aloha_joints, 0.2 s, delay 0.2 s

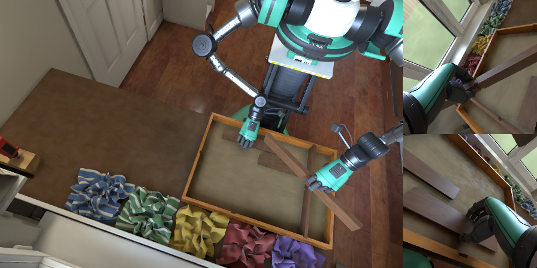R joints 37 48 -82 117 2 -69 84, 370 -112 751, 0 0 -100, 100 -1 0, 45, tips 15 6 126, 22 64 125, 4 66 124, -12 66 121, -28 66 109. L joints 88 46 -91 95 75 -49 16, 565 111 968, 0 0 -100, -80 59 0, 10, tips 14 -35 124, 23 -60 125, 5 -60 125, -10 -43 56, -22 -42 51. Torso joints 300. Base. Camera 943 -235 1764, -47 -8 -88, -30 95 7
[1.529, 0.807, -1.587, 1.654, 1.313, -0.854, 0.285, 0.10, 0.014, -0.035, 0.124, 0.023, -0.060, 0.125, 0.005, -0.060, 0.125, -0.010, -0.043, 0.056, -0.022, -0.042, 0.051, 0.640, 0.841, -1.423, 2.047, 0.034, -1.210, 1.471, 0.47, 0.015, 0.006, 0.126, 0.022, 0.064, 0.125, 0.004, 0.066, 0.124, -0.012, 0.066, 0.121, -0.028, 0.066, 0.109, 0.300, 0.000, 0.000, 0.000]

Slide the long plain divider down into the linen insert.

[1.529, 0.808, -1.586, 1.655, 1.314, -0.854, 0.285, 0.00, 0.016, -0.064, 0.111, 0.021, -0.042, 0.117, 0.005, -0.046, 0.119, -0.010, -0.043, 0.056, -0.021, -0.041, 0.051, 0.647, 0.852, -1.413, 2.074, 0.045, -1.226, 1.463, 0.31, 0.017, 0.035, 0.123, 0.021, 0.047, 0.119, 0.004, 0.064, 0.123, -0.012, 0.063, 0.120, -0.028, 0.066, 0.109, 0.300, 0.000, 0.000, 0.000]
